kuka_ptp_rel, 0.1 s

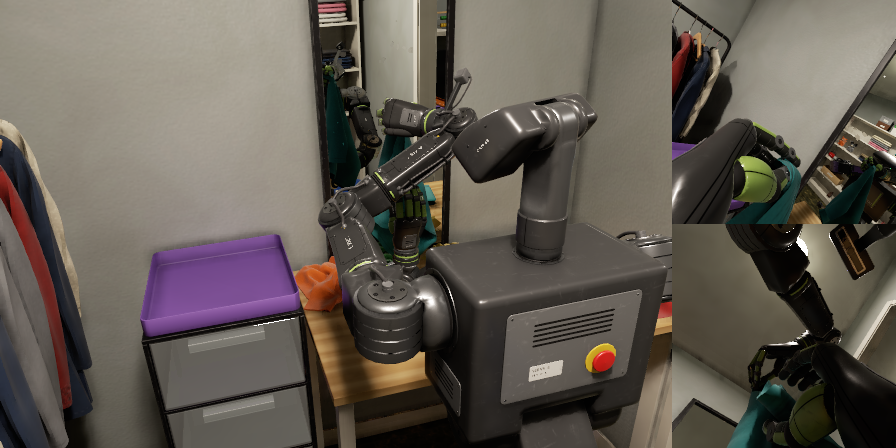R joints 60 1 -81 55 -118 -100 125, 541 30 1159, 62 -1 79, -79 1 62, 50, tips 15 14 124, 21 79 125, 4 80 126, -13 80 121, -28 82 109. L joints 93 -1 -59 88 -14 -114 124, 585 15 1341, 97 -11 -21, -17 -94 -29, 0, tips 18 -51 120, 29 -57 126, 3 -51 123, -12 -48 122, -28 -50 109. Torso joints 403. Base. Camera -544 412 1580, 90 -19 -40, -24 -97 -6

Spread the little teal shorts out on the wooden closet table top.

R: GRIP(45.8)
R: SET_thumb({thumb_x 0.1, thumb_y 1.3, thumb_z -0.5})
R: SET_middle({middle_x 0.0, middle_y -1.0, middle_z 0.0})
